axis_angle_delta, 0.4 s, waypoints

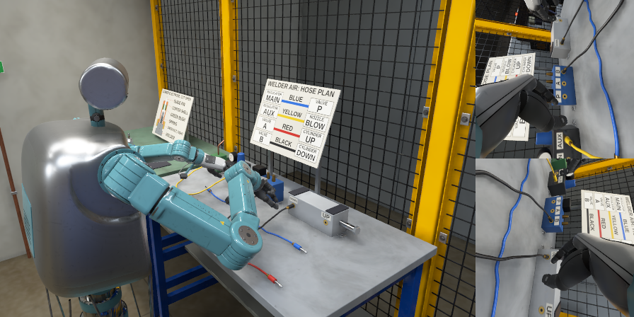R 581 -156 953, 53 -36 -76, 64 76 9, 17, tips 15 25 124, 16 69 125, 6 44 75. L 581 164 951, 60 29 -74, -61 77 -20, 17, tips 15 -25 124, 15 -69 125, 6 -44 74. Base. Camera -184 -1047 1534, 53 78 -34, 82 -57 -2

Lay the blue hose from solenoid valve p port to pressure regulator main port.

right position: -1.6 -8.5 -2.2; rotation: -0.12 -0.02 -0.99 26.6; gripper: 1.6; thumb: 0.0 0.0 0.0; index: 0.0 0.0 0.0; middle: 0.0 0.0 0.0
left position: -1.6 0.4 -2.2; rotation: 0.14 0.06 0.99 26.5; gripper: 1.7; thumb: 0.0 0.0 0.0; index: 0.0 0.0 0.0; middle: 0.0 0.0 0.0
